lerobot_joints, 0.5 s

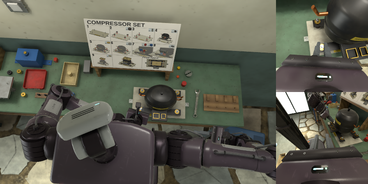R joints 22 110 -97 107 6 67 -157, 174 -368 190, 19 90 -40, 98 -21 0, 24. L joints 47 10 -117 100 12 -79 -86, 328 -103 58, 63 -16 -76, -25 -97 -1, 12. Torso joints 882. Base. Camera -10 -103 1339, 32 2 -95, 5 -100 0
{"right_j1.pos": 21.5, "right_j2.pos": 110.2, "right_j3.pos": -97.3, "right_j4.pos": 107.1, "right_j5.pos": 6.1, "right_j6.pos": 66.8, "right_j7.pos": -157.4, "right_grip.pos": 22, "left_j1.pos": 47.2, "left_j2.pos": 10.0, "left_j3.pos": -116.6, "left_j4.pos": 100.1, "left_j5.pos": 11.7, "left_j6.pos": -79.5, "left_j7.pos": -86.5, "left_grip.pos": 11, "t1.pos": 882.2, "forward.pos": 0.0, "left.pos": 0.0, "turn_left.pos": 0.0}

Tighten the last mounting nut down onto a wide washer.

{"right_j1.pos": 21.5, "right_j2.pos": 110.2, "right_j3.pos": -97.3, "right_j4.pos": 107.0, "right_j5.pos": 6.1, "right_j6.pos": 66.9, "right_j7.pos": -157.4, "right_grip.pos": 22, "left_j1.pos": 53.2, "left_j2.pos": 17.5, "left_j3.pos": -119.2, "left_j4.pos": 105.5, "left_j5.pos": 6.7, "left_j6.pos": -61.4, "left_j7.pos": -96.4, "left_grip.pos": 0, "t1.pos": 881.7, "forward.pos": 0.0, "left.pos": -0.2, "turn_left.pos": 0.0}
